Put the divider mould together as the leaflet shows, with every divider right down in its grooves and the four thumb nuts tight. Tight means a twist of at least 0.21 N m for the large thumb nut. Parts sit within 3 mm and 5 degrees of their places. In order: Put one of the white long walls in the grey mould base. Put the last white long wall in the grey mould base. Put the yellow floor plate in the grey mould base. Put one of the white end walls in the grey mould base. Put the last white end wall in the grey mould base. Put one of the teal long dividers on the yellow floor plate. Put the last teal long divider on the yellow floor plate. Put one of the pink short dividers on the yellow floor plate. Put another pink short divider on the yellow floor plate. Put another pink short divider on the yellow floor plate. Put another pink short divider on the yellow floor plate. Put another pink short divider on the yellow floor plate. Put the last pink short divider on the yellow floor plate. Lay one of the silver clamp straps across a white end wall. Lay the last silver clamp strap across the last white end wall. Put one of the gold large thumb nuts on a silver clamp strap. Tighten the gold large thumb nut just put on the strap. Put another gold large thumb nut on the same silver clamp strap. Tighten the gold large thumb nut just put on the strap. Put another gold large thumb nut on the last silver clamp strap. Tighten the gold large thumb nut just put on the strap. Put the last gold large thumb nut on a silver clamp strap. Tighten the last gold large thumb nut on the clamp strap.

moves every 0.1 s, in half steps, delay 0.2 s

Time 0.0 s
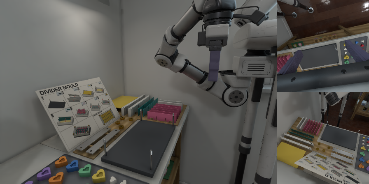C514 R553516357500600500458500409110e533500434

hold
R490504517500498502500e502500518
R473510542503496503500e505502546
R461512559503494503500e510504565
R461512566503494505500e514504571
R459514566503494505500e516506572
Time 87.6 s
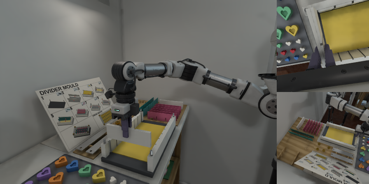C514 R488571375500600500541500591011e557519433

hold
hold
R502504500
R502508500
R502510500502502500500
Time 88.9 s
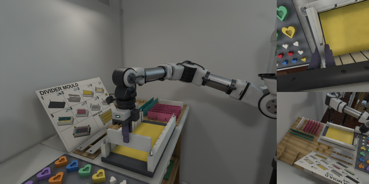C514 R488576375500600500542500591011e557520434

hold
R500500500
R500504500
R500506500
R500508500
R500506500
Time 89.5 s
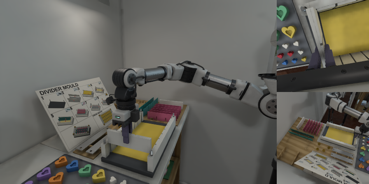C514 R488576375500600500542500591011e557521434

R500504500
R498502500
R498502500
hold
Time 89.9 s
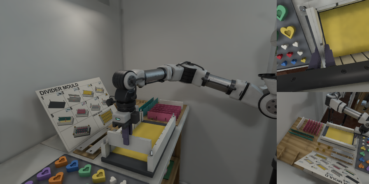C514 R488578375500600500542500591011e557521434

hold
hold
R502506500
R502516500
R500522500
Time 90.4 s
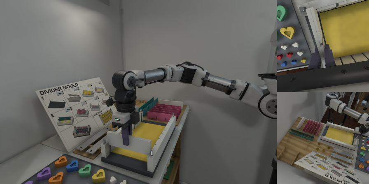C514 R488578375500600500542500591011e557522434

R500522500
R502524500
R502524500
R502526500
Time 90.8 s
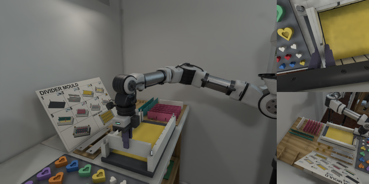C514 R488583375500600500542500591011e556524435

R500524500
R500520500
R500514500
R500508500
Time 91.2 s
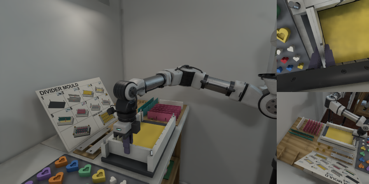C514 R489588375500600500542500591011e556526435

hold
hold
R500504500500500500519
R500502500
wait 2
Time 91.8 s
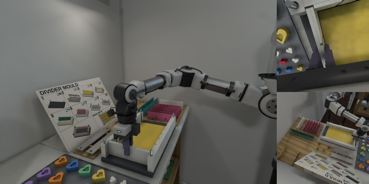C514 R489589375499600500542500591011e556526435

hold
hold
R500484500
R498468500
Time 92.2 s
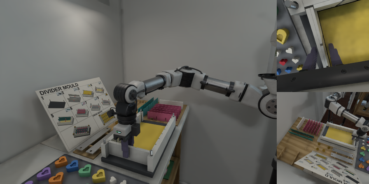C514 R489589375499600500542500591030e556526435

R500452498
R500442498
R499432504
R499428513
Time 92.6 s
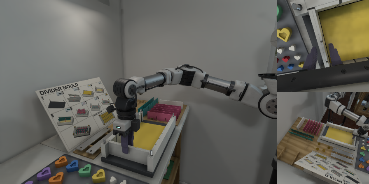C514 R488582375499600500542500591030e557522434

R500434531
R499444544
R500454549
R503462547
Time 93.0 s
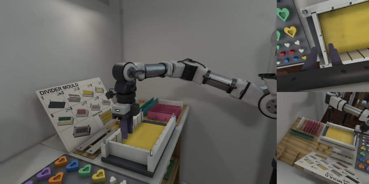C514 R488568379499600500542500591030e560516435

R504472540
R502480534
R502486526
R500490516
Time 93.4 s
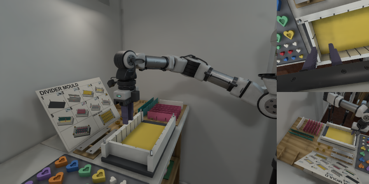C514 R489561388499600500542500591030e563514439

R500494508
hold
hold
hold
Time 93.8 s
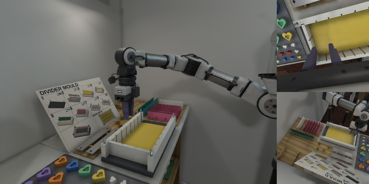C514 R489559391499600500542500591030e564513440

R505502511
R512502524
R522502540
R531502550
R537504565
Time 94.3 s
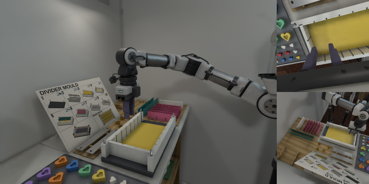C514 R491559394499600500542500591030e567513444

R539506575
R541508582
R542508584
R542508584e556512550
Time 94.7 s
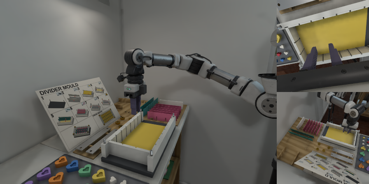C514 R498560408499600500542500591030e577513455

R541506582
R543506582
R544508584
R546508585
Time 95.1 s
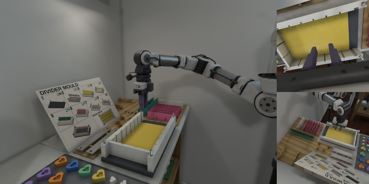C514 R508562427499600500542500591030e590515464

R549508587
R548504585
R546500583
R544498584
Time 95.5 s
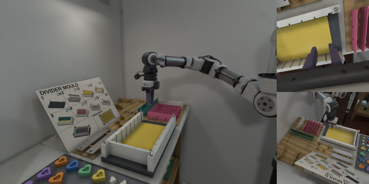C514 R516563443499600500542500591030e604517472

R544500584
R548502585
R550504584
R551504586
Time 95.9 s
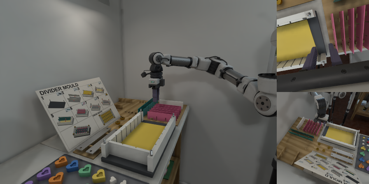C514 R526563460499600500542500591030e616518475

R548506585
R544506584
R541506580
R542506584
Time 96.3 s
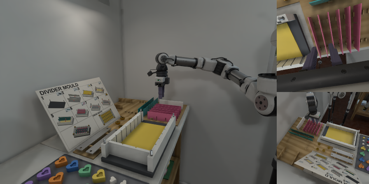C514 R536564478499600500542500591030e626521478

R545506588
R545504590
R544504586
R543510582
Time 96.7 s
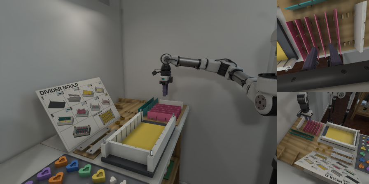C514 R544565495499600500542500591030e633523478

R542518576
R534528564
R527536551
R518542539
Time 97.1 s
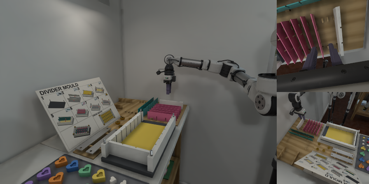C514 R553568512499600500542500591030e636525479

R515546533
R511542526
R509534520
R508524515
